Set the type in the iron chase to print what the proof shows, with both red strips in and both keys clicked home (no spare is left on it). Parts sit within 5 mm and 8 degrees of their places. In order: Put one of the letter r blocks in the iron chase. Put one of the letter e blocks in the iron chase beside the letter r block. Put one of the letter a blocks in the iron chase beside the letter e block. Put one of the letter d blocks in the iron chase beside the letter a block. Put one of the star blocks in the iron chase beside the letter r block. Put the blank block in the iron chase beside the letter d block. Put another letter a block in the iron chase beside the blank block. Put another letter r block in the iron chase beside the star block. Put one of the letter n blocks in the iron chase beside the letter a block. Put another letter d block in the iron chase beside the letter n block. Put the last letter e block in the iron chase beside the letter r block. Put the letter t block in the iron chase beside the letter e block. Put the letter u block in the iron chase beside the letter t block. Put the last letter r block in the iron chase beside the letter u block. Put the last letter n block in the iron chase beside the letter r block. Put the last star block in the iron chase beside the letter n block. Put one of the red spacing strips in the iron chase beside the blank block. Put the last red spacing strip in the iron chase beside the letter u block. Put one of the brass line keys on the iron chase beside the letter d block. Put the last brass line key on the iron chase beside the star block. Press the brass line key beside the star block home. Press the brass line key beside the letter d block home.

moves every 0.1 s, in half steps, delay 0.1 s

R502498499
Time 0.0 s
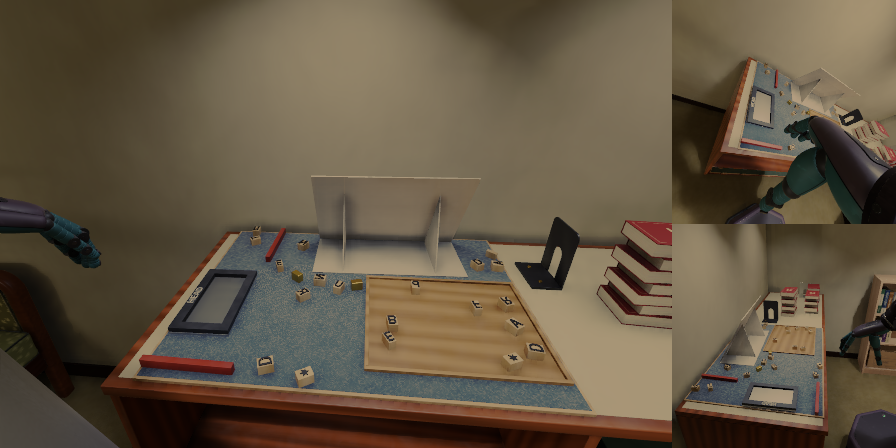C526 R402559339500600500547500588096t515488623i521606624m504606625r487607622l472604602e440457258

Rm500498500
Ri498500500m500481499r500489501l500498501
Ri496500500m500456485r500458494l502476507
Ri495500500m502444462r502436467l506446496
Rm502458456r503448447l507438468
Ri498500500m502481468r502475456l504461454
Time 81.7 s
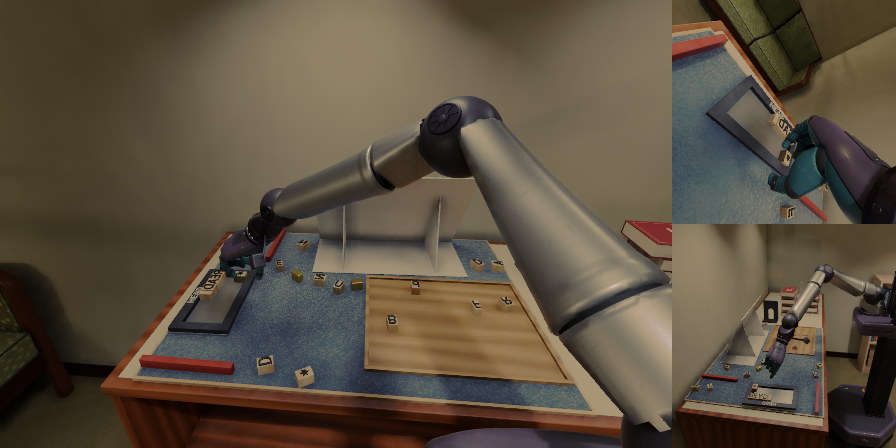C526 R449611416504594534401500512027t515517624i515576625m506543574r490540566l479539559e540519356

R657496503494504499500
R656496505496506501500
R656494508496506501500
R655496511496506501500
R655496511496506501500
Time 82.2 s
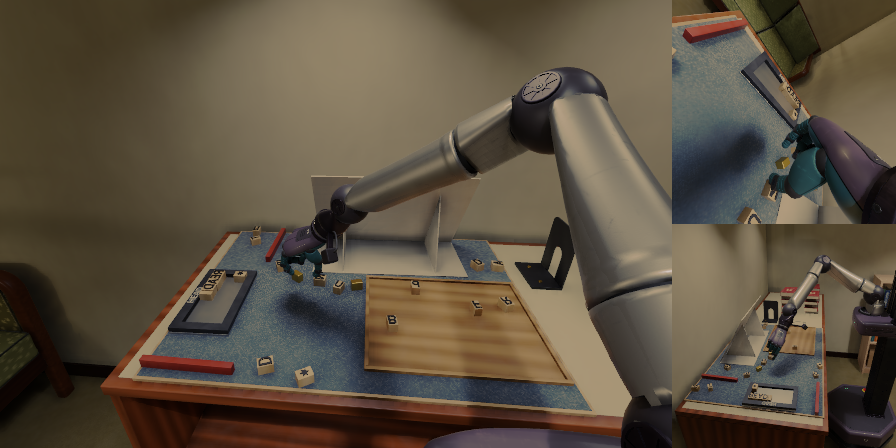C526 R483610417505595532401500516027t515518624i515576625m506543574r490540566l479539559e568513355

R655498514496506501500
R656498515496508501500e628530469
R655498521496508501500e621538466
R656498522496508501500e612540460
R654500524496508501500e600540459
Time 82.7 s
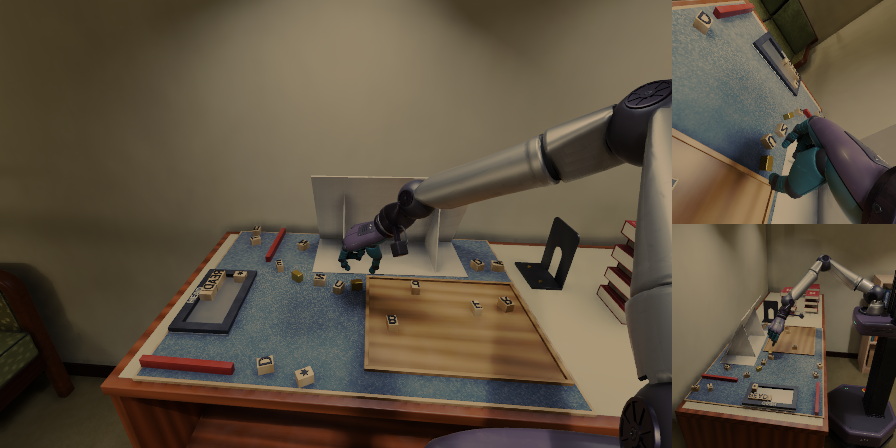C526 R516610421506596528402500521027t515518624i515576625m506543574r490540566l479539559e596517349

R653500526496508501500e590542458
R653500529496508501500e579544460
R652502532497508502500e568546465
R652502535497508502500e557546470
R651502537496508501500e547546474
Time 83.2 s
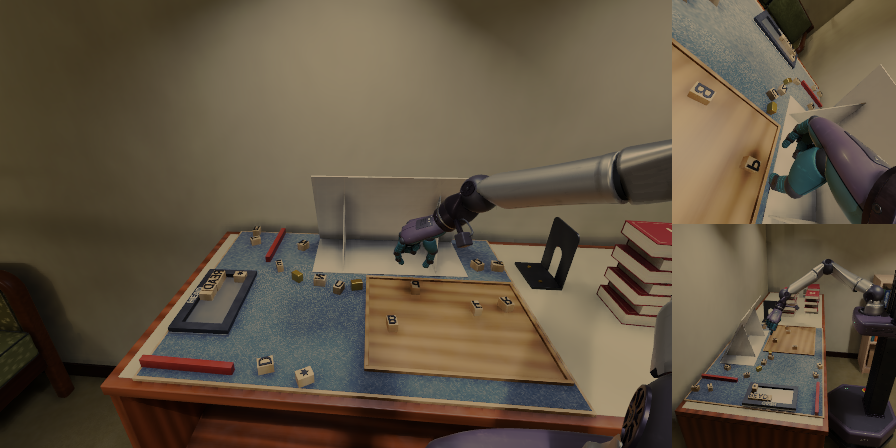C526 R549610427507597525404500526027t515518624i515576625m506543574r490540566l479539559e615525340

R649502541496508501500
R647502542497510499500
R647504545497510499500
R644504549497510499500
R641504551497510502500
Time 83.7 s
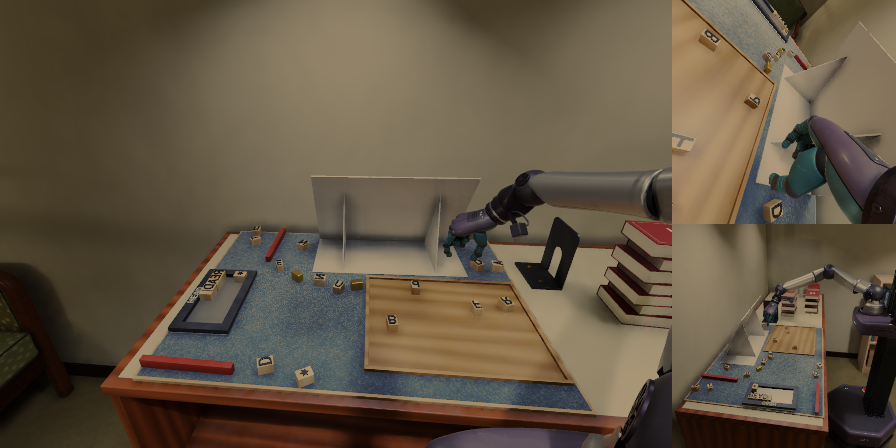C526 R582611436507597522406500533027t515518624i515576625m506543574r490540566l479539559e623535336

R633508549497510502500
R606522541498508501500
R574534528499506498500
R539530515
hold
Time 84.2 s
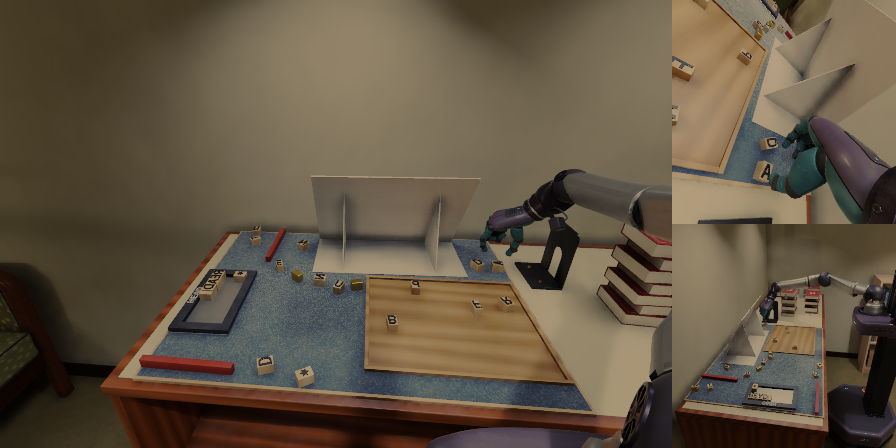C526 R608615446507598519408499539027t515518624i515576625m506543574r490540566l479539559e619547343

hold
hold
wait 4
R496498498
hold
hold
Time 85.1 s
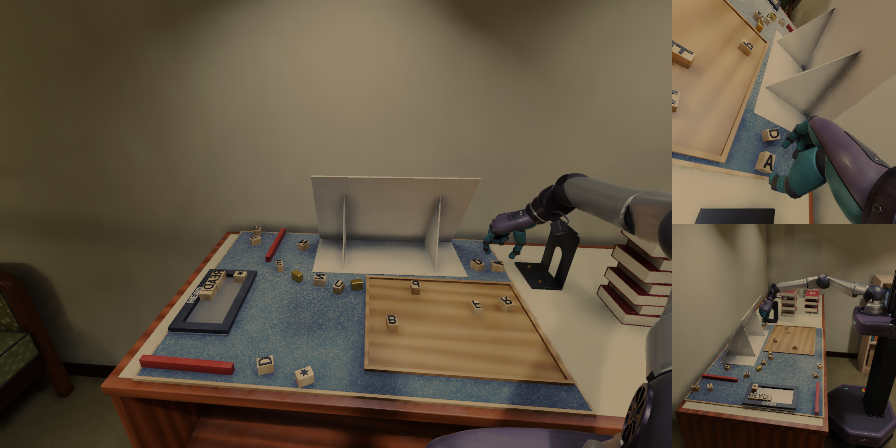C526 R610617447508598519408500539027t515518624i515576625m506543574r490540566l479539559e618549344

R499498498
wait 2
R501514497
R504530495500498500500
R504542495
R502542496
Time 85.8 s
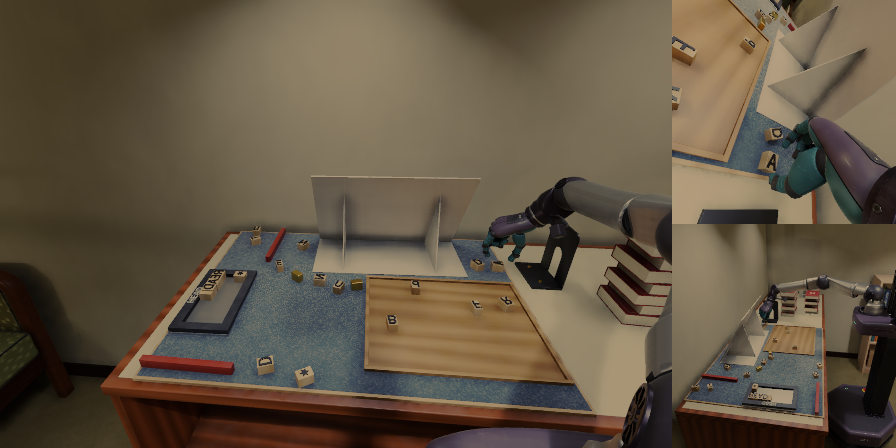C526 R610620447508598519408500539027t515518624i515576625m506543574r490540566l479539559e618551344

R499528498
hold
hold
hold
Rt500505500i500496500
R499500498
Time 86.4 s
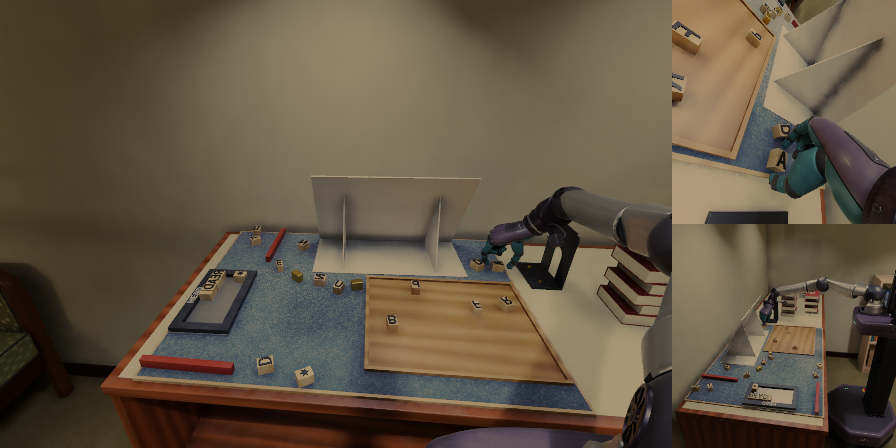C526 R611625447508598519408500538027t515518624i515576625m506543574r490540566l479539559e617554345

Rt500505500i500496500
Rt500504500i500496500
Rt500504500i500496500
Rt500504500i500496500
Rt500505500i500496500
